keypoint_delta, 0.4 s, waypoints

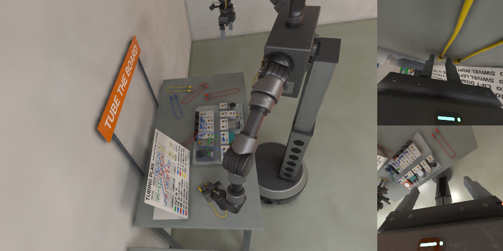R 93 681 1169, 0 100 0, 42 0 91, 110. L -112 1205 530, -40 64 65, -85 0 -53, 28. Base. Camera 2083, -14 77 62, 98 18 0

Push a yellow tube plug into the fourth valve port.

R500500500 L500504500500501498499501499
